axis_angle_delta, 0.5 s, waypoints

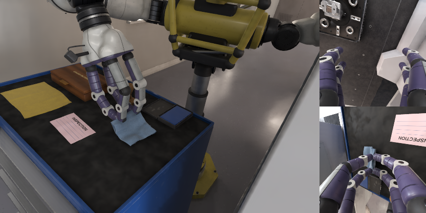R 796 -65 59, 12 46 -88, -18 -86 -48, 0, tips 30 -10 236, 29 13 235, -29 11 236, -29 -13 237. L 517 867 134, 1 0 -100, 0 -100 0, 202, tips 29 117 235, 29 -117 234, -29 -117 234, -29 117 234. Camera 1250 206 417, -79 -29 -54, -40 91 10

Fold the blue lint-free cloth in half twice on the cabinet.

right position: -0.8 -3.1 -2.0; rotation: 1.00 -0.04 0.06 5.5; thumb: 0.0 2.9 -1.6; index: 0.0 -3.9 -2.1; middle: 0.0 -4.2 -2.3; ring: 0.0 4.3 -2.3
left position: 0.0 0.0 0.0; rotation: 0.57 0.82 0.05 0.4
